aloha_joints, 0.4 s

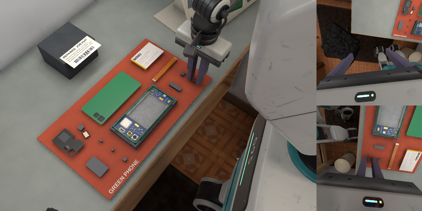R joints 129 72 -124 137 -79 84 -13, 305 -277 28, 0 0 -100, 96 -27 0, 18. L joints -15 130 43 108 134 -96 41, 352 284 235, 0 0 -100, 0 -100 0, 128. Torso joints 305. Camera 229 229 709, 17 -48 -86, -93 -37 2
[-0.268, 2.270, 0.757, 1.888, 2.333, -1.674, 0.724, 1.00, 2.257, 1.248, -2.159, 2.396, -1.382, 1.472, -0.220, 0.14, 0.305]

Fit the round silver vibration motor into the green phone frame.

[-0.269, 2.270, 0.757, 1.888, 2.333, -1.674, 0.724, 1.00, 2.257, 1.248, -2.159, 2.396, -1.382, 1.472, -0.220, 0.05, 0.305]
